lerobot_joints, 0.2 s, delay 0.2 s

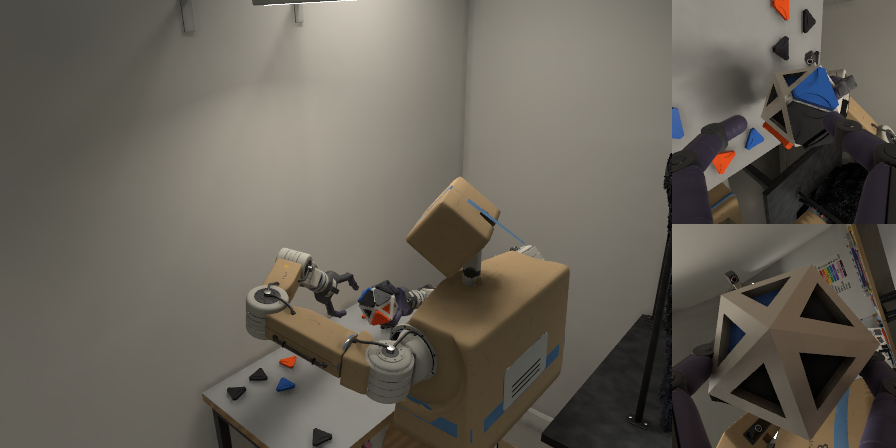R joints 51 48 -90 80 35 61 -69, 419 -144 166, 9 95 29, -50 30 -81, 87, tips 0 -50 145, 0 53 146. L joints 102 18 -91 84 -46 24 -100, 447 -45 217, 1 -73 -68, 0 -68 73, 63, tips 0 40 146, 0 -39 147. Torso joints 467. Base. Camera -529 935 1020, 67 -64 -38, -71 -70 -5
{"right_j1.pos": 50.9, "right_j2.pos": 48.0, "right_j3.pos": -89.6, "right_j4.pos": 79.9, "right_j5.pos": 34.8, "right_j6.pos": 60.8, "right_j7.pos": -69.4, "right_grip.pos": 69, "right_thumb_x.pos": 0.0, "right_thumb_y.pos": -49.8, "right_thumb_z.pos": 145.4, "right_index_x.pos": 0.0, "right_index_y.pos": 53.4, "right_index_z.pos": 145.5, "left_j1.pos": 102.1, "left_j2.pos": 17.7, "left_j3.pos": -90.8, "left_j4.pos": 83.8, "left_j5.pos": -46.4, "left_j6.pos": 23.6, "left_j7.pos": -100.0, "left_grip.pos": 50, "left_thumb_x.pos": 0.0, "left_thumb_y.pos": 40.5, "left_thumb_z.pos": 146.0, "left_index_x.pos": 0.0, "left_index_y.pos": -39.2, "left_index_z.pos": 146.6, "t1.pos": 466.8, "forward.pos": 0.0, "left.pos": 0.0, "turn_left.pos": 0.0}

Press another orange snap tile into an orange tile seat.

{"right_j1.pos": 54.7, "right_j2.pos": 49.8, "right_j3.pos": -91.1, "right_j4.pos": 82.9, "right_j5.pos": 26.6, "right_j6.pos": 57.3, "right_j7.pos": -60.8, "right_grip.pos": 57, "right_thumb_x.pos": 0.0, "right_thumb_y.pos": -25.1, "right_thumb_z.pos": 143.8, "right_index_x.pos": 0.0, "right_index_y.pos": 1.2, "right_index_z.pos": 135.3, "left_j1.pos": 105.2, "left_j2.pos": 18.3, "left_j3.pos": -100.3, "left_j4.pos": 79.0, "left_j5.pos": -45.2, "left_j6.pos": 24.7, "left_j7.pos": -120.3, "left_grip.pos": 52, "left_thumb_x.pos": 0.0, "left_thumb_y.pos": 41.8, "left_thumb_z.pos": 146.0, "left_index_x.pos": 0.0, "left_index_y.pos": -41.0, "left_index_z.pos": 146.6, "t1.pos": 466.8, "forward.pos": 0.1, "left.pos": 0.0, "turn_left.pos": 0.0}
